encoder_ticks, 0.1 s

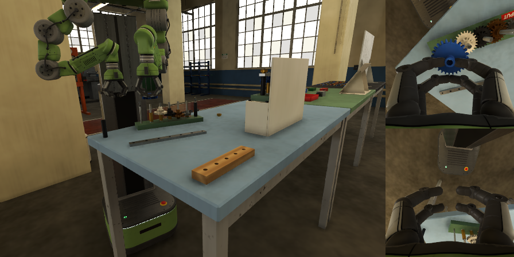R joints -75 -58 36 138 115 154 93, 110 -85 982, 0 0 -100, -12 99 0, 22, tips 18 -19 131, 18 19 130, -18 19 130, -18 -19 130. L joints -30 -22 69 69 107 164 20, 394 6 1002, -4 -1 -100, 45 89 -2, 12, tips 18 14 130, 18 -14 131, -18 -6 130, -18 6 130. Torso joints 807. Base. Camera 1320 -308 1118, -83 48 -27, 51 86 -3
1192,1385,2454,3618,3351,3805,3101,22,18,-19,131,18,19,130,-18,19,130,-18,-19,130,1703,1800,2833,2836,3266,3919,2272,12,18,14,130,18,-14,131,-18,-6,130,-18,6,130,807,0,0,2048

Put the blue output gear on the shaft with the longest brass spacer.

1193,1385,2453,3618,3351,3805,3101,22,18,-19,131,18,19,131,-18,19,130,-18,-19,130,1702,1815,2789,2863,3282,3904,2288,0,18,6,126,18,-2,124,-18,5,123,-18,-5,123,807,0,0,2048
